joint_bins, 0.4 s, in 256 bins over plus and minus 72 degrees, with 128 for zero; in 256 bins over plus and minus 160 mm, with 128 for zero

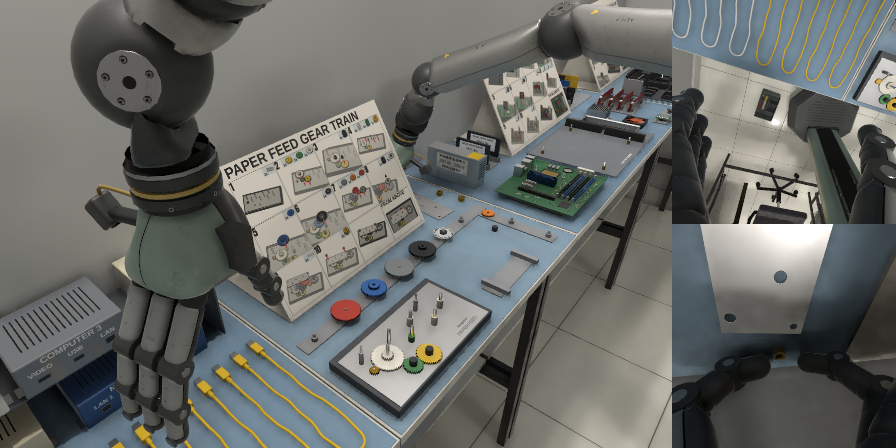R joints 88 46 -119 56 -43 14 27, 697 -466 808, 32 7 -94, 12 99 11, 20, tips 0 -20 129, 23 103 129, 0 18 131, -23 102 129. L joints -18 145 18 113 -56 42 -125, 474 340 1121, 0 0 -100, 0 -100 0, 126, tips 0 76 145, 23 -74 147, 0 -74 147, -23 -74 147. Torso joints 727. Base. Camera 233 533 1426, 44 -71 -55, -87 -49 -5

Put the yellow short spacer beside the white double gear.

127 128 128 128 128 128 128 41 128 128 128 128 128 128 128 128 128 128 128 128 128 128 128 128 128 128 128 255 128 128 128 128 128 128 128 128 128 128 128 128 128 128 128 128
